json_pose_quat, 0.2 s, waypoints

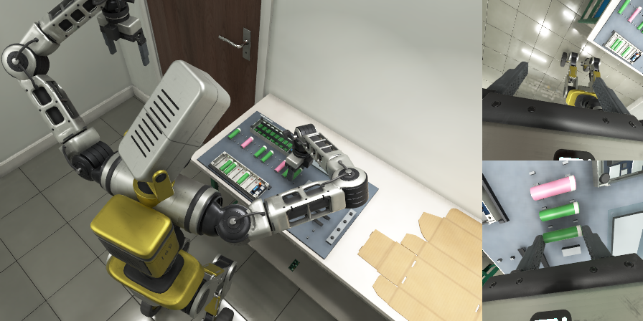R 455 -269 51, 0 0 -100, 96 -28 0, 64. L 344 282 448, 0 0 -100, 0 -100 0, 110. Base. Camera -281 -384 1076, 54 25 -80, 44 -90 2
{"right": {"position": [0.455, -0.269, 0.051], "rotation": [0.000, -0.801, -0.599, 0.000], "gripper": 0.064}, "left": {"position": [0.344, 0.282, 0.448], "rotation": [0.000, 1.000, 0.000, 0.000], "gripper": 0.110}, "base": [0.000, 0.000, 0.000]}

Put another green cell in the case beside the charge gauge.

{"right": {"position": [0.434, -0.242, 0.072], "rotation": [0.000, -0.801, -0.599, 0.001], "gripper": 0.054}}
